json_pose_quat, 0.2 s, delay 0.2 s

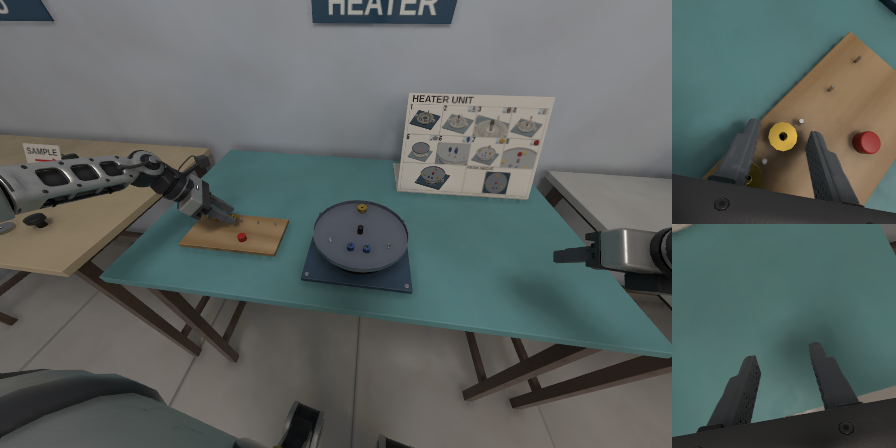R 450 -300 955, 57 4 -82, 6 -100 0, 45. L 481 444 839, 38 -43 -82, -75 -66 0, 42. Base. Head 17 44. Camera 118 24 1255, 69 21 -70, 29 -96 0
{"right": {"position": [0.450, -0.300, 0.955], "rotation": [0.010, -0.953, -0.031, -0.300], "gripper": 0.045}, "left": {"position": [0.481, 0.444, 0.839], "rotation": [0.125, 0.869, -0.393, 0.275], "gripper": 0.042}, "base": [0.000, 0.000, 0.000], "head": [0.293, 0.770]}

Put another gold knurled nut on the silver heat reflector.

{"right": {"position": [0.450, -0.299, 0.955], "gripper": 0.046}, "left": {"position": [0.483, 0.441, 0.830]}}
